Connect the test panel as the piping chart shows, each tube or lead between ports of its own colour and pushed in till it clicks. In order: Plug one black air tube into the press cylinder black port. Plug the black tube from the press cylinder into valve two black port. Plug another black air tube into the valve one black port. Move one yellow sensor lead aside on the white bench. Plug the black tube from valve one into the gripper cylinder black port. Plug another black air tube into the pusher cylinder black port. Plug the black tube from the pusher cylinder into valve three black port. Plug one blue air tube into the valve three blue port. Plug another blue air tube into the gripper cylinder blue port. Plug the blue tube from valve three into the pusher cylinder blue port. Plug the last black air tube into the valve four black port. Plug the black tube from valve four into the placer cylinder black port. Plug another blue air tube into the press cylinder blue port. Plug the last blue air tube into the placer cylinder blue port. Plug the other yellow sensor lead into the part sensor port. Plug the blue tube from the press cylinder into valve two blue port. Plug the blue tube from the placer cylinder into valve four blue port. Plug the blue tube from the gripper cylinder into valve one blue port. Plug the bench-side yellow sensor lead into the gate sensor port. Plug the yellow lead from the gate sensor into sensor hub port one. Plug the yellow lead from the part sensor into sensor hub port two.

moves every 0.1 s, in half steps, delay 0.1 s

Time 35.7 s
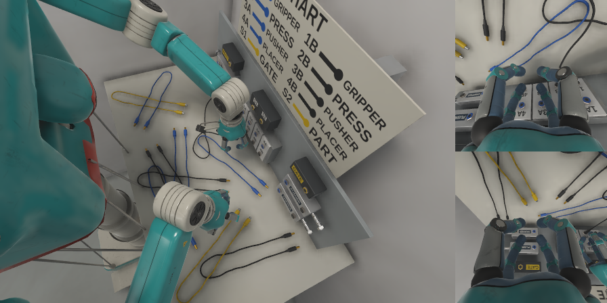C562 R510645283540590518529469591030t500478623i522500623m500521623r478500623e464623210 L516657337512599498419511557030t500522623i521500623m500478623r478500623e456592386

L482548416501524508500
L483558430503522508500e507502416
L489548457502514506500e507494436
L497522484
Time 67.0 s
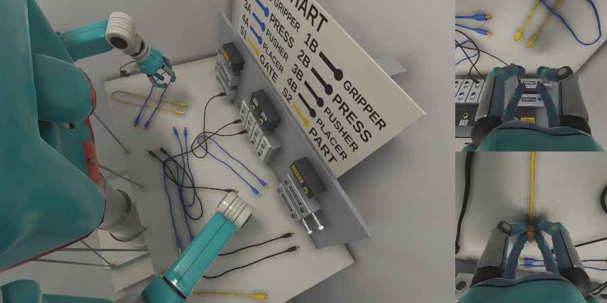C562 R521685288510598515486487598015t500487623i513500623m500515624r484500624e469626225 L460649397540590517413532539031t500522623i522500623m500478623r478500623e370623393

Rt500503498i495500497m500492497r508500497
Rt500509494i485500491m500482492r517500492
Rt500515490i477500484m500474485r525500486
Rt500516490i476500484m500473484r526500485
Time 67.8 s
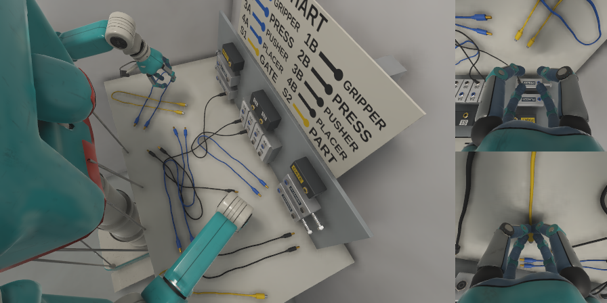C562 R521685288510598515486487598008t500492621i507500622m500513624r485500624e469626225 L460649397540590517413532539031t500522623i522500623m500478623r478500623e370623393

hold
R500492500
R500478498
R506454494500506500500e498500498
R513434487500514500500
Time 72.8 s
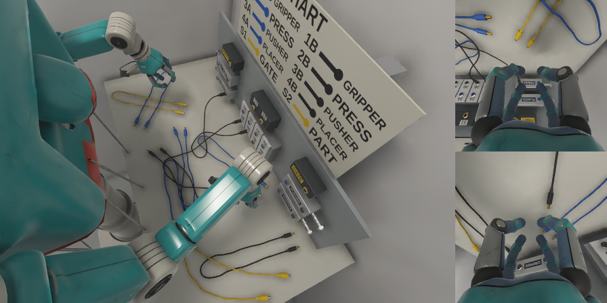C562 R524667302504600500577497563030t500478624i522500623m500522623r478500623e471625251 L460649397540590517413532539031t500522623i522500623m500478623r478500623e370623393

R475522542502504500500
R489518517
R496512506
hold
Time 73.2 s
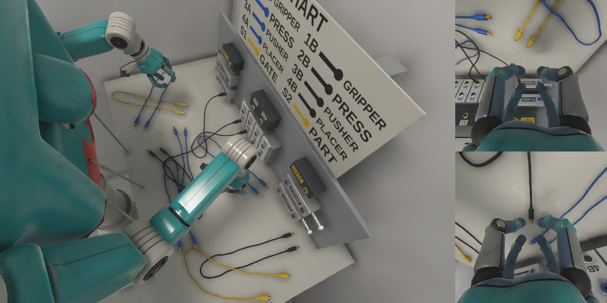C562 R519672311504600500579497562030t500478624i522500623m500522623r478500623e468624258 L460649397540590517413532539031t500522623i522500623m500478623r478500623e370623393

R498500500
hold
hold
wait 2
R494510500498500494500
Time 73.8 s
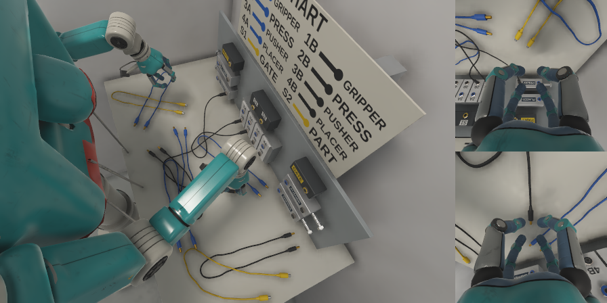C562 R519672311504600501579497562030t500478624i522500623m500522623r478500623e468624258 L460649397540590517413532539031t500522623i522500623m500478623r478500623e370623393

R488524499499500488500
R484538499499498486500
R484544499499498486500
R488542499499500488500
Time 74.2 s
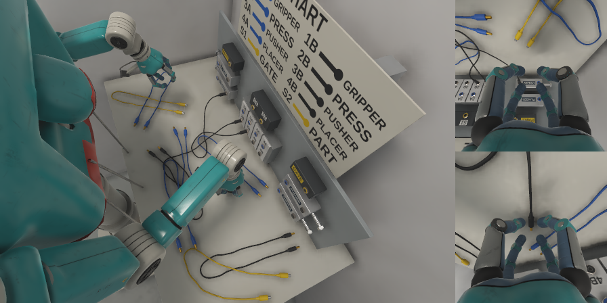C562 R517679311512599500578491562030t500478624i522500623m500522623r478500623e464626256 L460649397540590517413532539031t500522623i522500623m500478623r478500623e370623393

R492534499
R496522500500500496500
R498510502
R500502500
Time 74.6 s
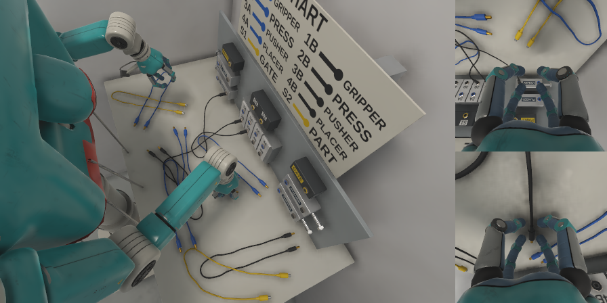C562 R516685311517599499577487562030t500479623i522500623m500522623r478500623e462627255 L460649397540590517413532539031t500522623i522500623m500478623r478500623e370623393

R500502500t500499500
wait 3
R500500500t500504500i496500500m500495500r505500500
hold
R500498500t500504500i496500500m500494500r505500500
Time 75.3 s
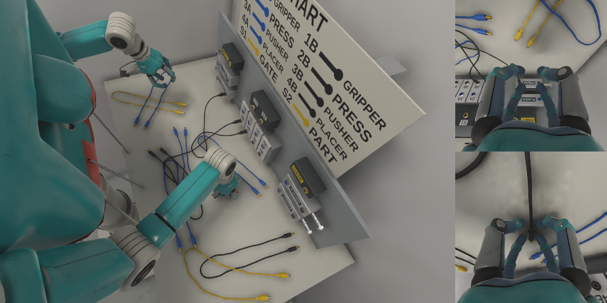C562 R516685311517599499577487562026t500481623i520500623m500520624r480500623e462627255 L460649397540590517413532539031t500522623i522500623m500478623r478500623e370623393

R500498498t500504501i496500501m500494500r505500500
Rt500504500i496500500m500494499r505500500
Rt500504500i495500500m500494499r505500500
Rt500505500i494500500m500498500r501500500
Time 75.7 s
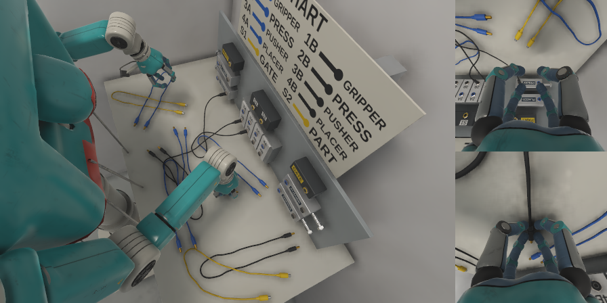C562 R516685311517599499577487562015t500486623i516500623m500514624r485500624e462627255 L460649397540590517413532539031t500522623i522500623m500478623r478500623e370623393

Rt500505500m500499500
Rt500499500i495500500
Rt500500499i498500499m500497499r502500499
Rt500507496i490500494m500488494r511500495
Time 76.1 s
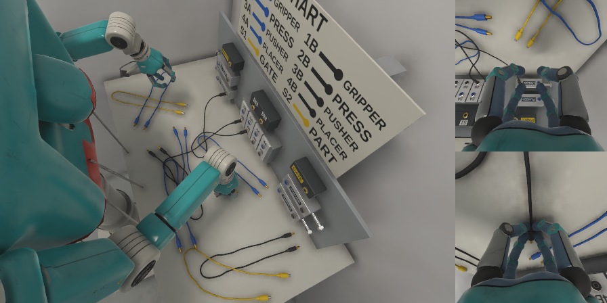C562 R516685311517599499577487562013t500488624i511500624m500514624r485500624e462627255 L460649397540590517413532539031t500522623i522500623m500478623r478500623e370623393

Ri491500495
hold
Rt500507497i492500496m500488494r511500495
Rt500508497i490500495m500487494r513500494
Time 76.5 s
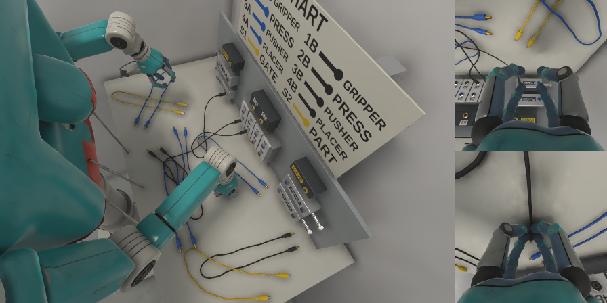C562 R516685311517599499577487562010t500490622i509500622m500513624r486500623e462627255 L460649397540590517413532539031t500522623i522500623m500478623r478500623e370623393

Rt500508496i489500494m500486493r514500493
R500490500t500509495i488500493m500484491r515500492
R500478498t500510495i487500493m500483491r516500491
R509454493500494502500t500510494i486500492m500482490r518500490
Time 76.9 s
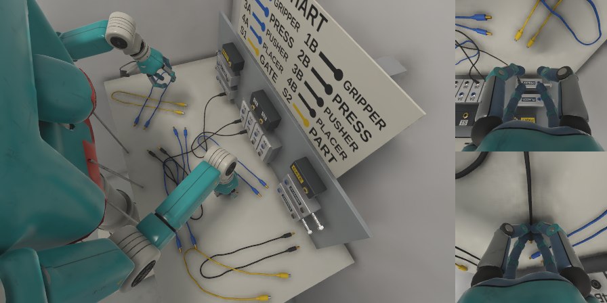C562 R516684311517599499577487562009t500491622i508500622m500513624r486500623e462627255 L460649397540590517413532539031t500522623i522500623m500478623r478500623e370623393

R517434483500488502500t500511494i485500491m500481489r519500489
R535426467500482502500t500511493i484500489m500479487r520500488
R550432452500476504500t500511494i483500489m500478487r521500488
R561448439500474504500t500511493i481500487m500477485r522500486
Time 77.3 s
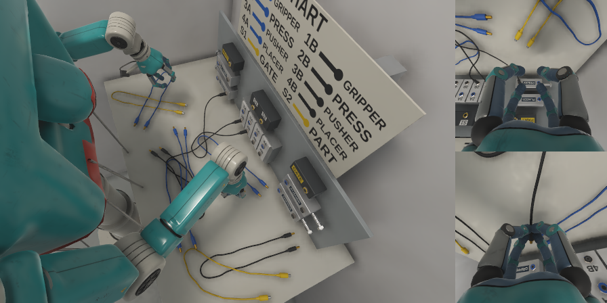C562 R521671306516599501571488570007t500493621i508500622m500513624r487500623e465627251 L460649397540590516413532539031t500522623i522500623m500478623r478500623e370623393

R566466431500472502500t500512492m500476484r523500485
R566482427500470502500t500513491i479500485m500475483r524500484
R566492429500470502500
R566502431500470502500e539482457
